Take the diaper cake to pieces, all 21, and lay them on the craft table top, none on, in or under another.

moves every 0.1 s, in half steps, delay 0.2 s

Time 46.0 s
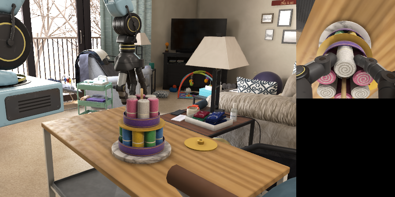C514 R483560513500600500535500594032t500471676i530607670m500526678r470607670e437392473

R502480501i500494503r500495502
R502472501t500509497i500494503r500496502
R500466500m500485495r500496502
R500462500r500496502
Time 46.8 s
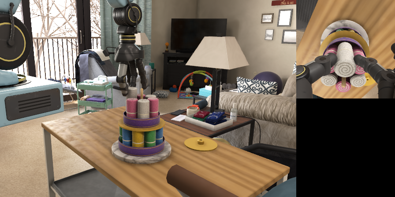C514 R484550513500600500534500594031t500471676i530595676m500526678r470595676e433388466

hold
hold
hold
R493496503
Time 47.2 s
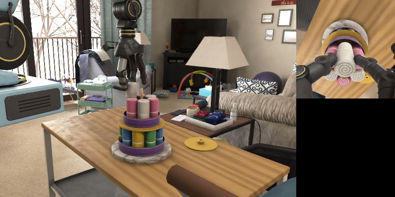C514 R484546513500600500535500594031t500471676i530595676m500526678r470595676e431387463

R483490507
R470484511
R461482516
R450482521
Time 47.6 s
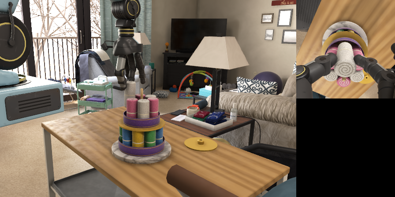C514 R481545514500600500535500594031t500471676i530595676m500526678r470595676e430386462

R443486528
R434498541
R427512553500500500500
R424522561
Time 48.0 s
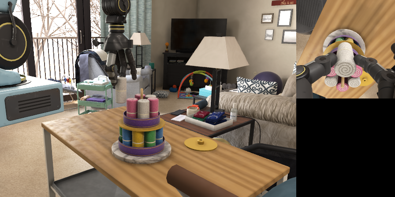C514 R471542518501600500535500594031t500471676i530595676m500526678r470595676e425385460

R424524561
R423522563500500500500
R421522564
R422520567501500498500
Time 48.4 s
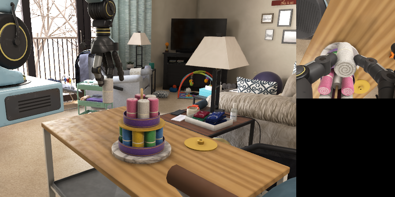C514 R456546530501600499535500594031t500471676i530595676m500526678r470595676e421386466

R422520564e466516547
R423520563
R421524561
R422524560
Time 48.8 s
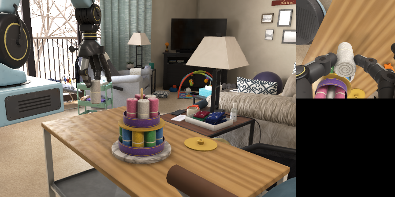C514 R441550543502600499535500594031t500471676i530595676m500526678r470595676e416389476

R421522561500500500500
R422522564
R422522564501500498500
R424522564
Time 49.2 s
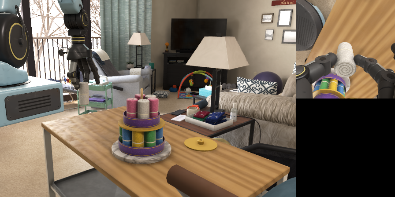C514 R425555555502600498535501594031t500471676i530595676m500526678r470595676e409394485

R423524563
R423524563
R423524563500500500500
R421520561
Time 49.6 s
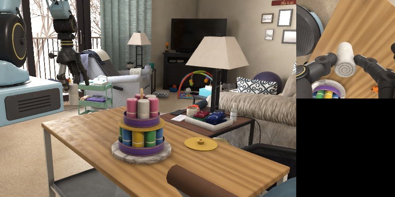C514 R409560568503600499535500594031t500471676i530595676m500526678r470595676e401400495

R422524560501498498500
R431532554
R441542544
R459554530
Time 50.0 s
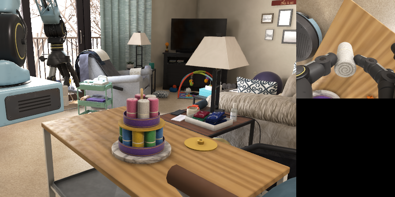C514 R394565581504600498534500594031t500471676i530595676m500526678r470595676e393408504

R475564517
R490568507
R499566502
R502554501
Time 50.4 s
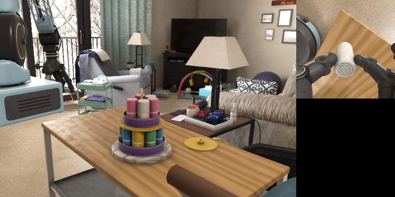C514 R386576586504600498534500594031t500472676i530595676m500526678r470595676e387416513

R500542500
R500528500
R500518500
R502508501
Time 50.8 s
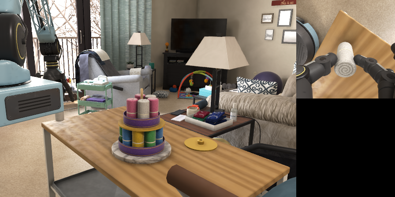C514 R386587587504600498534500594031t500472676i530595676m500526678r470595676e386423519

hold
hold
R501500498
hold
hold
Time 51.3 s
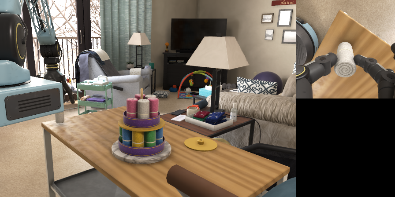C514 R386588587504600499534500594031t500472676i530595676m500526678r470595676e386425520

R500502500
R500506500
R502508501
R502506501
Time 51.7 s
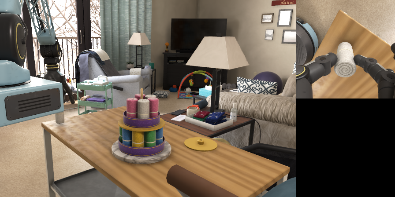C514 R386589587504600499534500594031t500472676i530595676m500526678r470595676e386425520

R500504500
R500506500
R500508500
R502508501
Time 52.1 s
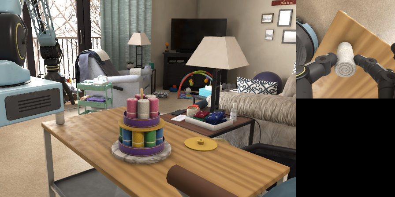C514 R386590587504600499534500594031t500472676i530595676m500526678r470595676e386426521

R500498500
hold
R501500498
hold
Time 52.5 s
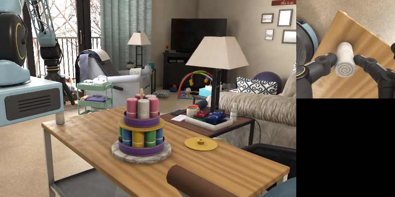C514 R386591587504600499534500594030t500471675i530595676m500525678r470595676e386427522

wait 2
Rt500508498m500488496
Rt500503499m500495498
Rt500499500m500500501
Rm500501500
Rt500499500
Rt500499500m500501500
Rt500498500m500502500
Rt500493500i500507497m500507500r500507497
Rt500490500i500517491m500510500r500517491
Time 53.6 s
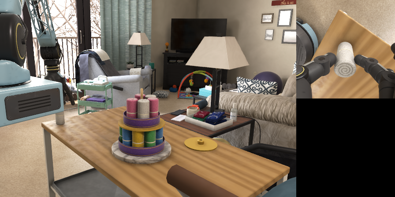C514 R386591587504600499534500594035t500469676i530595676m500527678r470595676e386426522

Rt500490500i500518489m500510500r500517490
Rt500494500i500515490r500515490
Ri500513490r500512491
Ri500511491r500512491
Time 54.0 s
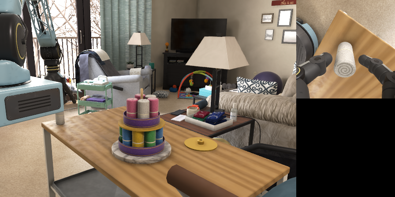C514 R386591587504600499534500594054t500460676i530611668m500537678r470610668e386427522

hold
Ri500504496r500505496
Ri500502498r500502498
hold
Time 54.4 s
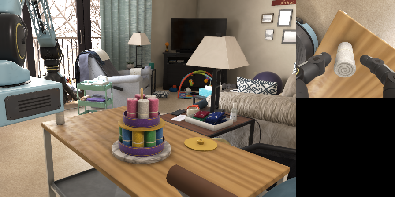C514 R386591587504600499534500594057t500459676i530623658m500539678r470623659e386427522

hold
R500486500i500501500r500503497
R500472500
R500450500
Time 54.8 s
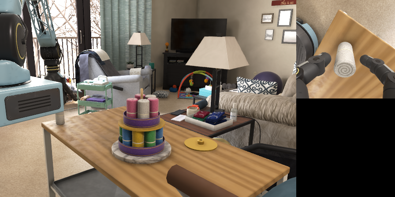C514 R386591587504600499534500594057t500459676i530624657m500539678r470621660e386427522

R502438497500502500500
R513428492500504500500
R529428484498506499500
R551434470500510500500r500504496
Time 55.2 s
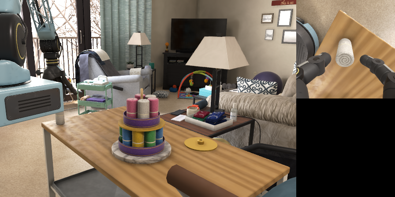C514 R387581587504600499535499594057t500459676i530625657m500539678r470622660e387421517

R569444459500516500500
R585454448499520502500
R588458443499520502500
R588460443499520502500
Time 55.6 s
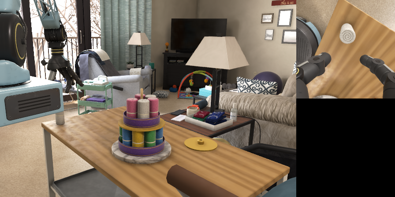C514 R398568580504600499543499590057t500459676i530625657m500539678r470622660e392411508

R585458443500520500500
R584460445500520500500
R586462449500520500500
R589460448499520502500
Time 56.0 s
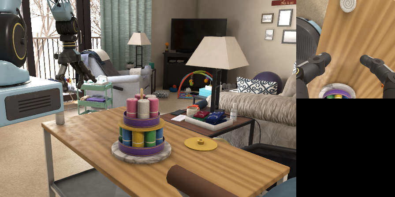C514 R415560569503600499555499583057t500459676i530625657m500539678r470622660e400402498

R590458447499520502500
R591458445500522500500
R590460444500522500500
R590460444500520500500
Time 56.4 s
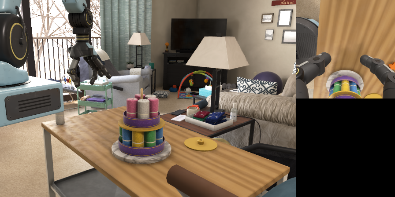C514 R430553560502600499565499576057t500459676i530625657m500539678r470622660e408395488

R591458445500520500500
R590460444499520502500
R588464443499518502500
R589474446500516500500
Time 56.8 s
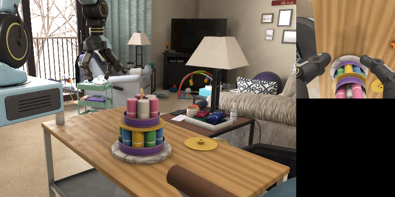C514 R451544547501600500576499564057t500459676i530625657m500539678r470622660e414390478

R589482446498514499500
R590488444498510499500e521496485
R592494441500506500500e524500490
R596498439500506500500
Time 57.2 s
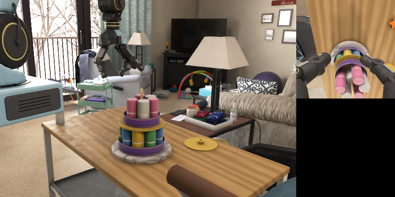C514 R468539536500600500583500556057t500459676i530625657m500539678r470622660e419388470

R596502439500506500500
R586504446498506499500
R570510457
R543522474
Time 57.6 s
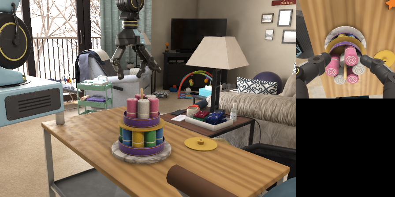C514 R487538524500600500585500552057t500459676i530625657m500539678r470622660e425388469

R521534488
R505534496
R500522500
R499512502
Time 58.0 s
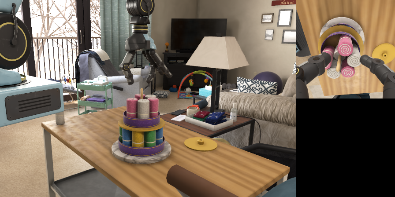C514 R495543519500600500586500552057t500459676i530625657m500539678r470622660e431390471

hold
R500500500
hold
hold
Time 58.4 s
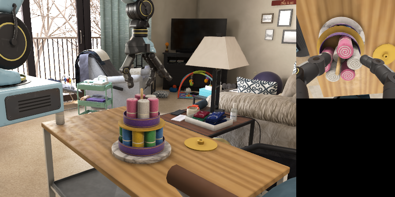C514 R495546520500600500586500551057t500459676i530625657m500539678r470622660e432391473

R500508500
R500518500
R500530500
R500536500
R498540499
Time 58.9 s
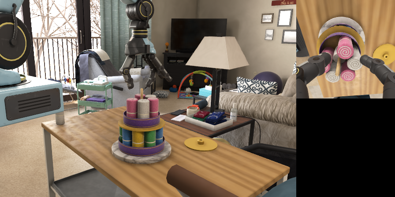C514 R495547519500600500586500551057t500459676i530625657m500539678r470622660e433391474

R498540499
R500536497
R501530498
R501520498
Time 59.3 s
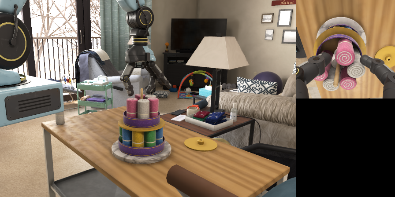C514 R495555520500600500586500551057t500459676i530625657m500539678r470622660e436394478

R500514500
hold
hold
hold
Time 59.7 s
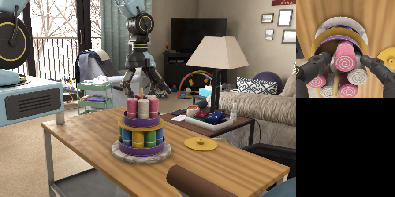C514 R495559519500600500586500551057t500459676i530625657m500539678r470622660e439396481

Rt500501500m500498500r500503497
Rt500505500m500495500
hold
Rt500505500m500495500
Rt500505500m500495500
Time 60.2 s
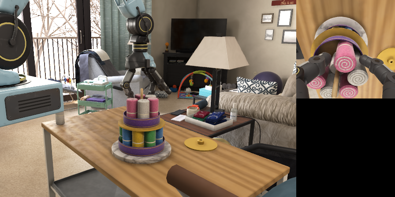C514 R495560519500600500586500551055t500460676i530625657m500538678r470621660e439397481

Rt500505500m500495500
Rt500505500m500495500
Rt500505500m500495500
Rt500502499m500497499
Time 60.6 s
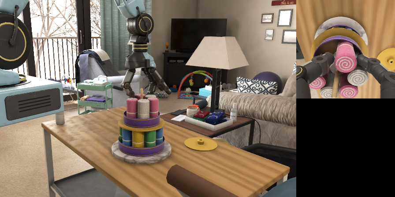C514 R495560519500600500586500551041t500466676i530625657m500531678r470621661e439397481

Rt500505498i500497503m500491497r500501499
Rt500508498i500493506m500485496r500497503
Rt500509498i500491508m500485496r500493505
Rt500510498i500492506r500492506
Ri500492506r500492506
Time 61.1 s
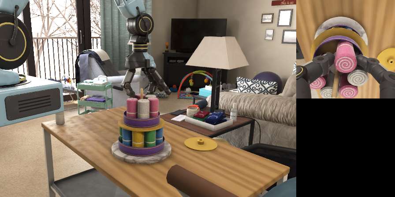C514 R495560519500600500586500551038t500467675i530620661m500529678r470618663e439397481

Ri500493505r500492505
Ri500497502r500494504
hold
Rr500495503
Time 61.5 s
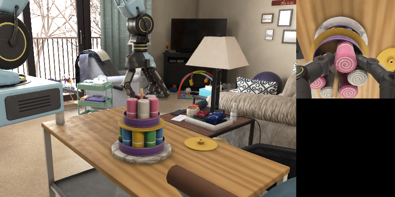C514 R495560519500600500586500551038t500468676i530607671m500529678r470608670e439397481

R500496500r500496502
R500490500
R500478500r500498501
R498468499r500497501
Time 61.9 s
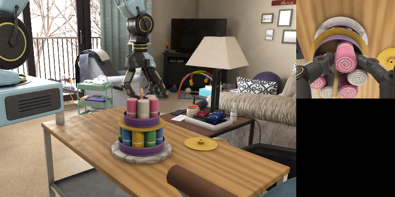C514 R495559519500600500586500551038t500468676i530605672m500529678r470603673e439396481

R498456499
R498444499r500497501
R496436502r500496502
R491434506
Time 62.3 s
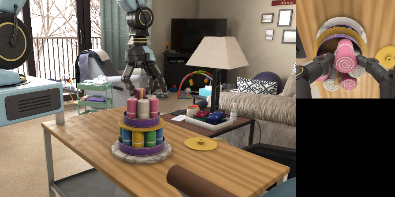C514 R495552519501600500586500552038t500468676i530605672m500529678r470599674e436394477

R473448517
R449474530
R426498540
R414512547
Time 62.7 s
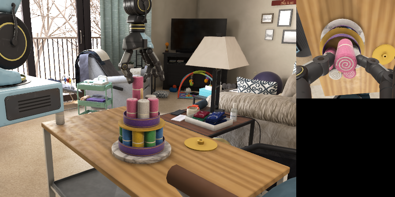C514 R491541521501600500586499551038t500468676i530605672m500529678r470596676e430389470

R410516549
R410516549
R409516550
R410518553
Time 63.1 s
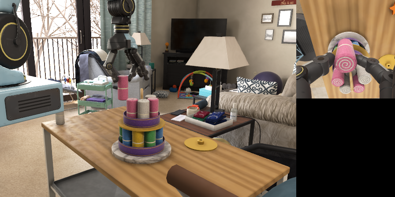C514 R474543531501600500586500551038t500468676i530605672m500529678r470596676e423388471

R410520553502500501500
R409520550e463510527
R407518546
R404518547
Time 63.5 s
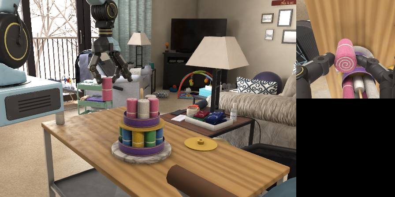C514 R456547541501600500586500551038t500468676i530605672m500529678r470596676e417390476

R405518550
R405518552
R404518551
R404518551
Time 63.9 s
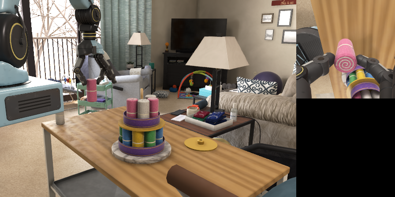C514 R438550551501600500586499551038t500468676i530605672m500529678r470596676e409392482

R406516551
R407518554
R410520553
R418526549
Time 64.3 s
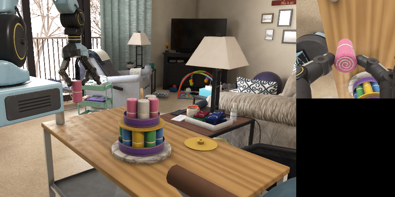C514 R419554561501600500586500551038t500468676i530605672m500529678r470596676e401396488

R439542537
R462568525
R483586510
R494592501
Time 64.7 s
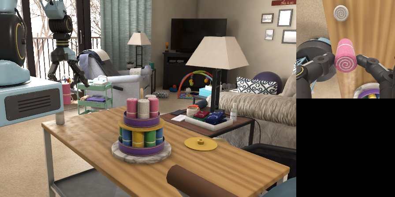C514 R404561570501600500586500551038t500468676i530605672m500529678r470596676e393401496

R501584498
R504574498
R501560498
R500546497
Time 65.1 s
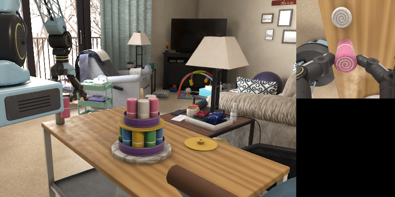C514 R402578571501600500586500551038t500468676i530605672m500529678r470596676e392411508

R500534500
R500524500
R500514500
hold
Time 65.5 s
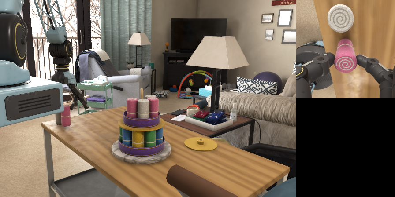C514 R402588571500600500586500551038t500468676i530605672m500529678r470596676e392417514

hold
hold
R501500498
R501504498
R500506500
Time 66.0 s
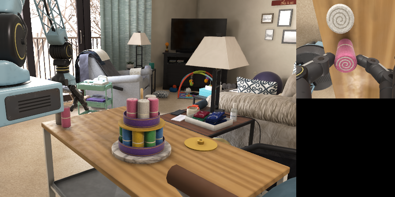C514 R402589571500600500586500551038t500468676i530605672m500529678r470596676e393418515

R500506500
R500504500
R501506498
R501508498
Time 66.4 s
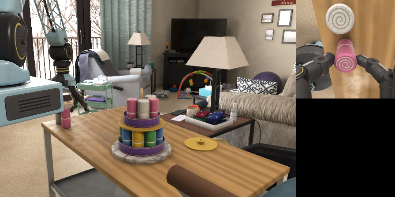C514 R402590571500600500586500551038t500468676i530605672m500529678r470596676e393419516

R498508499
R500498500
hold
R501500498
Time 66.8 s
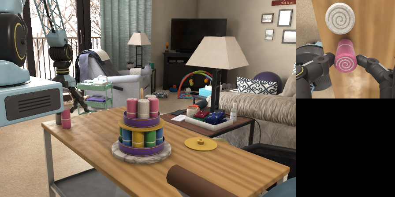C514 R402591571500600500586500551038t500468676i530605672m500529678r470596676e393419517

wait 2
R500500500
Rt500507498i500502499m500489497r500499500
Rt500502499i500501500m500496499
Rt500499500m500501500r500501500
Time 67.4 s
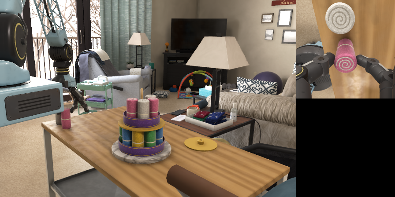C514 R402591571500600500586500551038t500468676i530605672m500529678r470596676e393419516

Rr500501500
Rt500499500m500501500
Rt500499500
Rt500497500i500502499m500503500r500502499
Rt500492500i500508495m500508500r500510494
Rt500491500i500512491m500509500r500517490
Rt500493500i500509493r500520487
